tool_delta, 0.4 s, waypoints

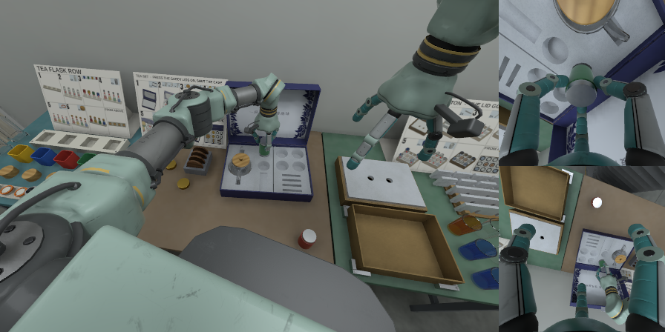R 252 279 270, 0 100 0, -93 0 37, 142, tips 0 -82 147, 71 41 147, -71 41 147. L 64 578 562, 0 100 0, -93 0 37, 42, tips 0 29 146, 27 -16 146, -24 -14 146. Base. Head 22 52. Camera 690, 0 80 61, 100 0 0

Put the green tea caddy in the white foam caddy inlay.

R500500500500500500500 L498502510500500500485t500489496i486508495m513509495 B500500500 E501500
